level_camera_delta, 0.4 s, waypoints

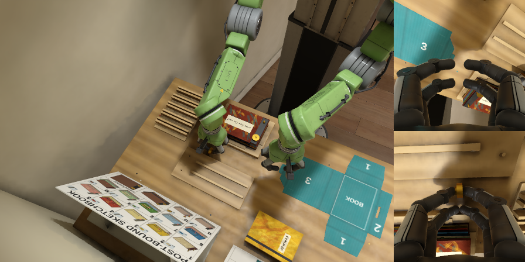R -33 1000 444, 0 100 0, -87 0 49, 8, tips 18 -12 146, 18 12 146, -18 8 145, -18 -8 145. L 176 897 330, 0 100 0, -100 0 7, 12, tips 18 14 131, 18 -14 131, -18 -14 131, -18 14 131. Base. Camera 1014, -8 89 45, 100 9 0

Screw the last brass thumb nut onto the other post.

R500502501500500500492t500503499i500496499m500500500r500500500 L500500500500500500499t500500500i500500500m500500500r500500500 B500500500
